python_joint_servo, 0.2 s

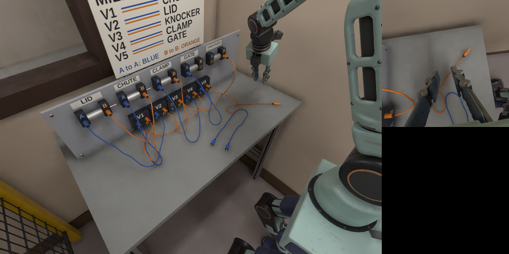R joints 9 26 -29 104 -12 41 66, 428 -361 953, -1 -40 -92, -100 3 0, 30. Torso joints 303. Camera 179 384 1420, 46 -51 -72, -77 -64 -4
arm.servo_j([0.159, 0.448, -0.501, 1.818, -0.203, 0.710, 1.145])
arm.gripper.move(0.030)
torso.move(0.303)

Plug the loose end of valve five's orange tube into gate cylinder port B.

arm.servo_j([0.146, 0.535, -0.579, 1.764, -0.158, 0.790, 1.354])
